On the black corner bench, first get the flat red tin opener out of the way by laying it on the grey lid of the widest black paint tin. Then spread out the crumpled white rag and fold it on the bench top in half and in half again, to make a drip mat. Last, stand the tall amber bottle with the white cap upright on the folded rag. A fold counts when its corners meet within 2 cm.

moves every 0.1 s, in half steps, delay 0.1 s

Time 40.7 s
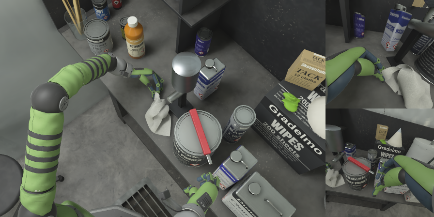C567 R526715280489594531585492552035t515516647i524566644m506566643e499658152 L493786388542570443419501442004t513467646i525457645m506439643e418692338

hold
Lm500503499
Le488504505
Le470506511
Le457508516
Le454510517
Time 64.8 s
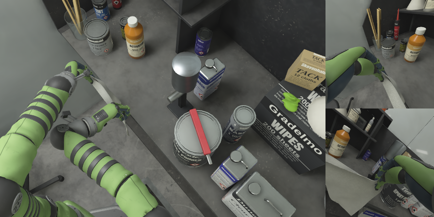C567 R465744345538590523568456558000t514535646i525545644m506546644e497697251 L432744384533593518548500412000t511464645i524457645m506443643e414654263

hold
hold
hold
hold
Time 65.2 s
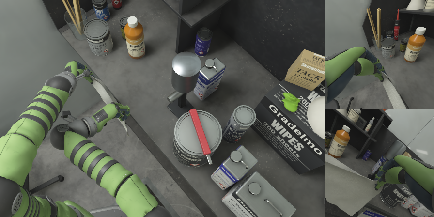C567 R465744345538590523568456558000t514535646i525545644m506546644e497697251 L432744384533593518548500412000t511464645i524457645m506443643e414654263

hold
hold
hold
hold
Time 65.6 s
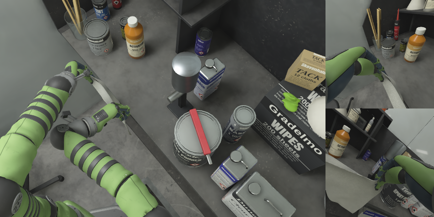C567 R465744345538590523568456558000t514535646i525545644m506546644e497697251 L432744384533593518548500412000t511464645i524457645m506443643e414654263

hold
hold
hold
hold
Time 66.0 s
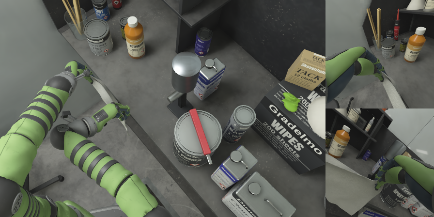C567 R465744345538590523568456558000t514535646i525545644m506546644e497697251 L432744384533593518548500412000t511464645i524457645m506443643e414654263

hold
hold
hold
hold
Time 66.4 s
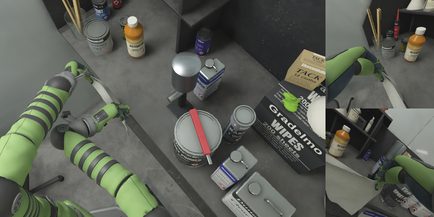C567 R465744345538590523568456558000t514535646i525545644m506546644e497697251 L432744384533593518548500412000t511464645i524457645m506443643e414654263

hold
hold
hold
hold
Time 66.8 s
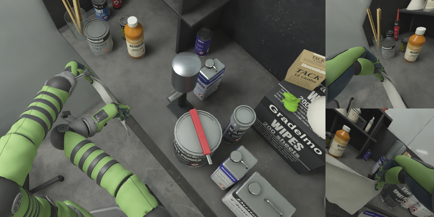C567 R465744345538590523568456558000t514535646i525545644m506546644e497697251 L432744384533593518548500412000t511464645i524457645m506443643e414654263

Le493500502
Le484498504
Le478498507
Le475496508
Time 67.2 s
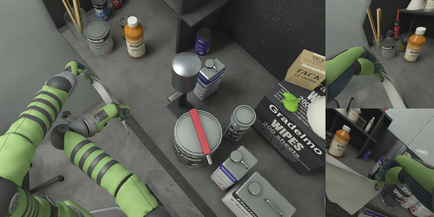C567 R465744345538590523568456558000t514535646i525545644m506546644e497697251 L432744384533593518548500412000t511464645i524457645m506443643e413654264

Le473498508
Le473498508
R499498496 Le473498508
Le473498510
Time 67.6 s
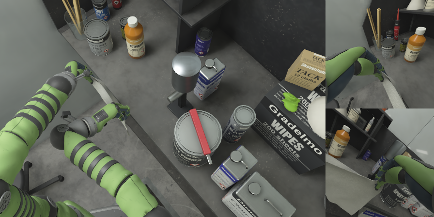C567 R465744345538590523568456558000t514535646i525545644m506546644e497697251 L432744384533593518548500412000t511464645i524457645m506443643e408653265

Le473498510
Le471500509
Le471500509
Le468500511
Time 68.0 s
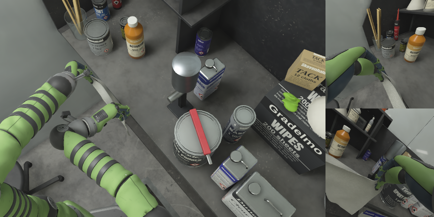C567 R465744345538590523568456558000t514535646i525545644m506546644e497697251 L432744384533593518548500412000t511464645i524457645m506443643e403653266

Le468500511
Le468502511
Le468502513
Le468502513
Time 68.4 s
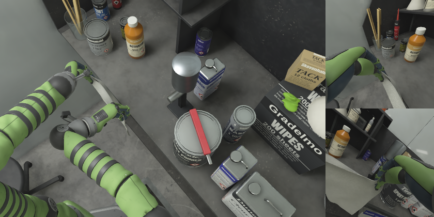C567 R465744345538590523568456558000t514535646i525545644m506546644e497697251 L432744384533593518548500412000t511464645i524457645m506443643e397653268

Le468502513
Le468504513
Le468504513
Le470504513
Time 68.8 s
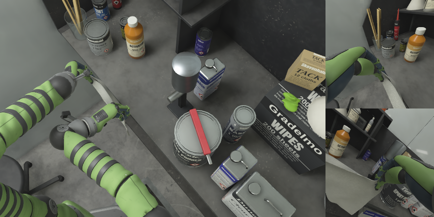C567 R465744345538590523568456558000t514535646i525545644m506546644e497697251 L432744384533593518548500412000t511464645i524457645m506443643e391653270

Le472504514
Le472506514
Le474506514
Le474506512
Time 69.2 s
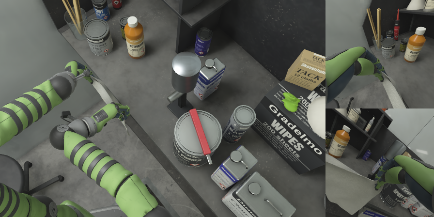C567 R465744345538590523568456558000t514535646i525545644m506546644e497697251 L432744384533593518548500412000t511464645i524457645m506443643e384654272

Le476506513
Le476506513
hold
Le481506512
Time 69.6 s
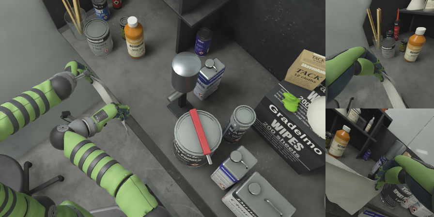C567 R465744345538590523568456558000t514535646i525545644m506546644e497697251 L432744384533593518548500412000t511464645i524457645m506443643e381655274

Le478508513
hold
Le481506512
hold
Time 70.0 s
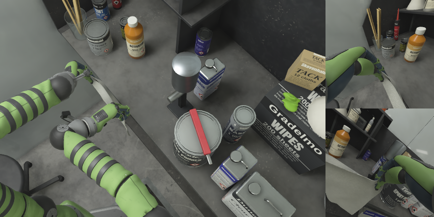C567 R465744345538590523568456558000t514535646i525545644m506546644e497697251 L432744384533593518548500412000t511464645i524457645m506443643e376656276

Le480508514
L499498498e480508514
Le480508514
Le484506513
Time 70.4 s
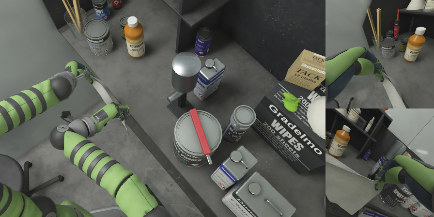C567 R465744345538590523568456558000t514535646i525545644m506546644e497697251 L432744384533593518548500412000t511464645i524457645m506443643e372658278

Le485506511
Le485508511
Le485508511
Le483508512
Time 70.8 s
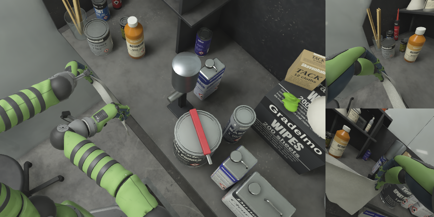C567 R465744345538590523568456558000t514535646i525545644m506546644e497697251 L432744384533593518548500412000t511464645i524457645m506443643e370659279

hold
R500514498 L500512498496496507500e502504523
R500534498 L502532499492490515500
R504556499 L510554502486484521500
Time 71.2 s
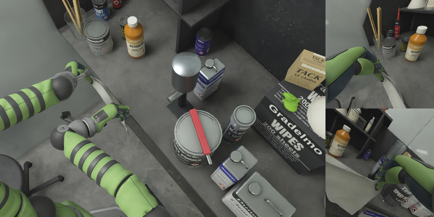C567 R465746345538590523568456558000t514535646i525545644m506546644e498697252 L432746384531594517549500413000t511464645i524457645m506443643e368660281

R504568499 L510566502483478525500
R504562499e506530516 L508560502486468515500
R502546500 L504544499494460500500
R502530499 L500530498499454487500t504492500i497508496
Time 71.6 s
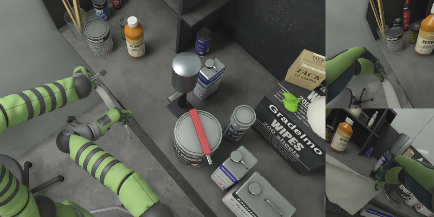C567 R466758346538590523568456558000t514535646i525545644m506546644e499701254 L433757385517598512563499422000t511464645i524457645m506443643e379660292

R502522499 L499524496502452484500m500501500
R502522499 L500524498502452484500t504494500i498507497m501500500
R504524501 L502524499502452482500
R502524500 L502524499502452482500
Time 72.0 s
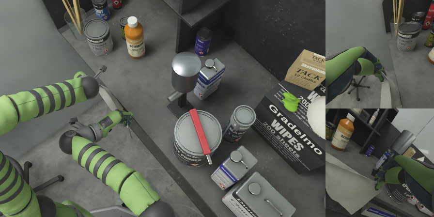C567 R466762346538590523568456558000t514535646i525545644m506546644e499704255 L433763385522596519583492445000t511464646i524456645m506443643e384661297

R502524499 L501524496502452482500
R500520498 L501522496502452484500
R502516499 L499518496502452484500
R502512499 L501514494502452484500
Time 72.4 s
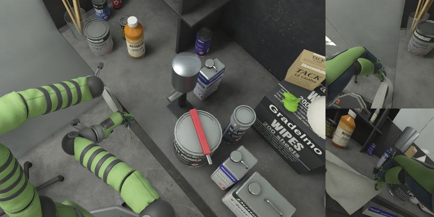C567 R466767347538590523568456558000t514535646i525545644m506546644e499706256 L434767386526592528595482473000t511464646i525457645m506443643e389662301

R501512496 L500512494502452482500t504492500i497508496m500501500
R501512496 L501510494502452482500t505490499i496509495
R501512496 L501510496502452482500t505489499i496510495m499502499
R501508496 L501508496501460486500t506488499i496510495e520502509
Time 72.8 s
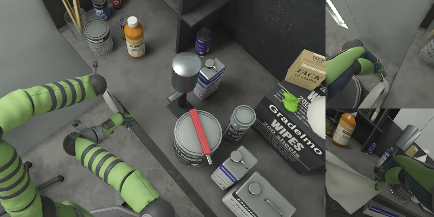C567 R467770347538590523568456558000t514535646i525545645m506546644e499707257 L434770385526589537596471504000t510463645i524457645m506443643e391663303

R501504496e503510505 L499506498502472490500t506486499i496511494m500502499e520498503
R501502496 L501504496501482494500m500502500e525496498
R501502496 L501504496501486496500t507487499e533494494
R501502496 L500500498501486496500t507488499m500502500e538494487
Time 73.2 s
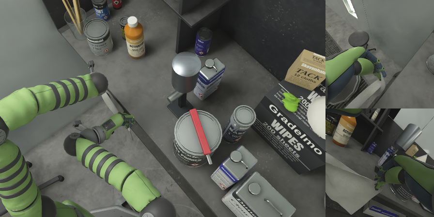C567 R467771347538590523568456558000t514535646i525545644m506546644e500708258 L434771385524587543591465520000t509459645i524458644m506445642e395662304

L499500498501486494500e539494485
R501502496 L499500498501484494500e541494485
R501504496 L499504496500474490500m500502499e558494482
R501508496 L501508496501464488500e576496478
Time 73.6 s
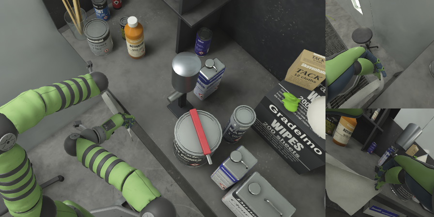C567 R467772347538590523568456558000t514535646i525545645m506546644e500709258 L434772385523586546587461530000t509458645i524458644m506446643e401661301

R501508496 L503506497503462486500e578500478
R501506496 L500504498503468488500t507489499e564502483
Ri495488495 L498502500502480492500
L498500500
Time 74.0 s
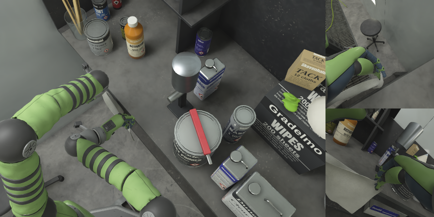C567 R466774347537590523568456558000t514535646i525546645m506546644e500710259 L434774385519584551574454548000t508457644i524459644m506445642e415661296

R501500494 Lm500503499
hold
hold
Lt508489499
hold
